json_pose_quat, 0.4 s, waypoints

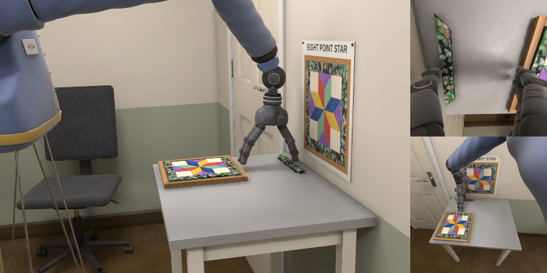R 834 122 35, -7 0 -100, -99 -11 7, 152, tips 0 -93 176, 15 91 178, -15 90 178. Base. Camera 536 -1298 446, 6 97 -22, 100 -7 -4
{"arm": {"position": [0.834, 0.122, 0.035], "rotation": [0.024, 0.744, -0.667, -0.025], "gripper": 0.152, "thumb": [0.000, -0.093, 0.176], "index": [0.015, 0.091, 0.178], "middle": [-0.015, 0.090, 0.178]}, "base": [0.000, 0.000, 0.000]}

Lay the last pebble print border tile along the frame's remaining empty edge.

{"arm": {"position": [0.796, 0.120, 0.038], "rotation": [0.036, 0.744, -0.667, -0.035], "thumb": [0.000, -0.092, 0.176], "middle": [-0.015, 0.091, 0.178]}}
